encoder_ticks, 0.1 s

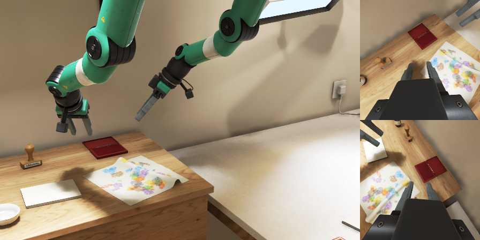R joints 2 18 50 38 -47 -69, 436 -108 1007, 43 43 -79, 71 -71 0, 36. L joints 3 18 50 39 -47 -69, 435 108 1007, 43 -44 -79, -71 -71 0, 36. Torso joints 601. Base. Camera -707 773 1518, 69 -64 -34, -68 -74 1
2075,2255,2613,2481,1512,1266,36,2078,2253,2615,2487,1512,1260,36,601,0,0,2048

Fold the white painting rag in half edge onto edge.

2075,2265,2579,2495,1531,1247,36,2078,2265,2574,2504,1533,1236,36,575,0,0,2048
